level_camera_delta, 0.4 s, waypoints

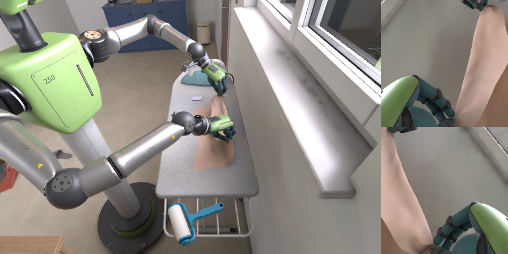R 91 554 515, 41 91 -1, 72 -31 62, 0, tips 15 38 124, 24 53 125, 6 53 125, -10 43 56, -22 42 51. L 95 556 808, 24 97 -1, -66 17 73, 0, tips 15 -40 123, 23 -54 125, 6 -53 124, -10 -43 56, -22 -42 50. Camera 1547, -6 69 72, 100 8 0

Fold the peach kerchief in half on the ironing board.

R502523499500500507500t500508498i498496499m500496497r500500499l500500500 L500522499500500505500t501495498i500503499m500502499r500500500l501501501
